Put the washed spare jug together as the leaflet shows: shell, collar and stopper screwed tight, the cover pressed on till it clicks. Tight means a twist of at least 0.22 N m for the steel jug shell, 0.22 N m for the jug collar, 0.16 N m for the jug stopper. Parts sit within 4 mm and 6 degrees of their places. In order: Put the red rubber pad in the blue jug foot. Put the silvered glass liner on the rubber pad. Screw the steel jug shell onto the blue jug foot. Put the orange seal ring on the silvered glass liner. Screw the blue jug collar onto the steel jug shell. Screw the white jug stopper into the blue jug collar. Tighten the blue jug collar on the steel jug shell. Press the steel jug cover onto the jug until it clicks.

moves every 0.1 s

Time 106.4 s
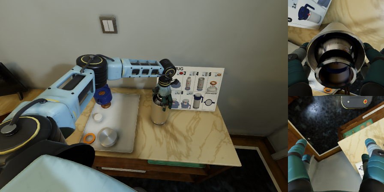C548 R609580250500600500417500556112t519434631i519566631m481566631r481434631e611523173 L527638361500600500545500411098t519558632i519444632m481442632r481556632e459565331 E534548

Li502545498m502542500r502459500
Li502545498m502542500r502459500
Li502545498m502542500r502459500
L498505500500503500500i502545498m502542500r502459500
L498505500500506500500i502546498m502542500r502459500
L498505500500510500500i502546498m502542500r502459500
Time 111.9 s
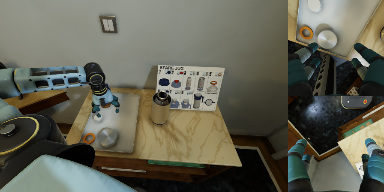C548 R609579250500600500417500556112t519434631i519566631m481566631r481434631e611522173 L456627336501600500594500535070t519543631i519457631m481457631r481543631e396553295 E534548

L461506484500476500500e483498463
L460505485500476501500
L460506486499476501500
L460507485499476501500
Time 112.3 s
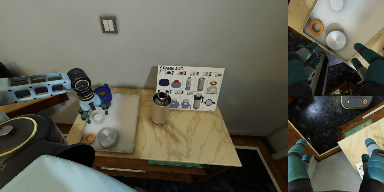C548 R610580250500600500417500556112t519434631i519566631m481566631r481434631e612522173 L443630331500600500580500560070t519543631i519457631m481457631r481543631e391552282 E534548

L461508484500475500500
L461508485500475500500
L461510485500476500500
L464515486500476501500e498498475
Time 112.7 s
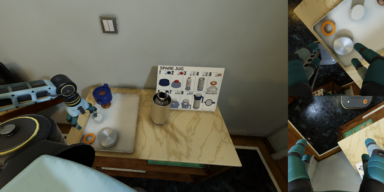C548 R610580250500600500417500556112t519434631i519566631m481566631r481434631e612522173 L430633327501600500560500580070t519543631i519457631m481457631r481543631e388550270 E534548

L468521488500476501500e499501482
L476529491500476501500e499503492
L484535494500476500500e500506503
L492539497500476500500e500508512
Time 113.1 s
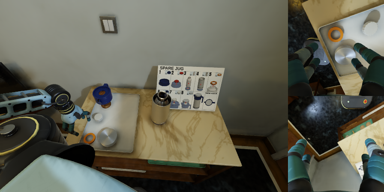C548 R610580250500600500417500556112t519434631i519566631m481566631r481434631e612522173 L422643324500600500535500594070t519543631i519457631m481457631r481543631e388550266 E534548

L497540499500476500500e501510519
Re500499500 L499542501500478500500e503511524
L499543501500481501500e505508531
L499542501501487501500e507502537
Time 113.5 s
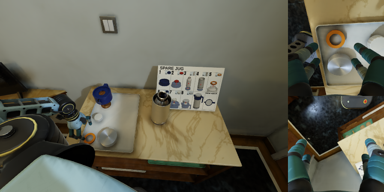C548 R610580250500600500417500556112t519434631i519566631m481566631r481434631e612522173 L421658324500600499511501599070t519543631i519457631m481457631r481543631e389554274 E534548

L500540499e510498542
L501533499e511498538
L501526498e510500531
L500515498e506500518
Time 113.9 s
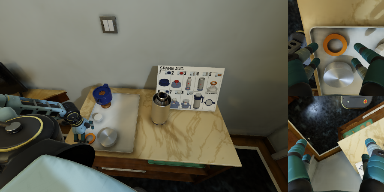C548 R610580250500600500417500556112t519434631i519566631m481566631r481434631e611522173 L421669324500600500507500600070t519543631i519457631m481457631r481543631e392554287 E534548

hold
hold
hold
hold
hold
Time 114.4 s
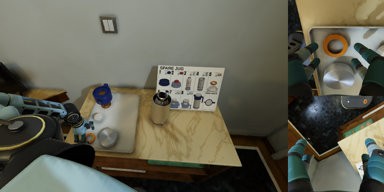C548 R610580250500600500417500556112t519434631i519566631m481566631r481434631e611522173 L421670324500600500507500600070t519543631i519457631m481457631r481543631e393553289 E534548

hold
L500500499
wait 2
L500502499
L500506498
L500510497e505502512
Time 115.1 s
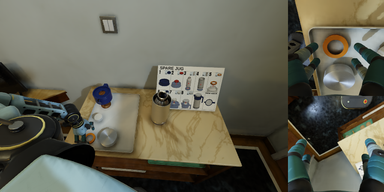C548 R610580250500600500417500556112t519434631i519566631m481566631r481434631e611522173 L421671324500600500507500600070t519543631i519457631m481457631r481543631e393554290 E534548

L500514497e507502517
L500516498e509503519
L500518499e510506519
L501515500e509506516
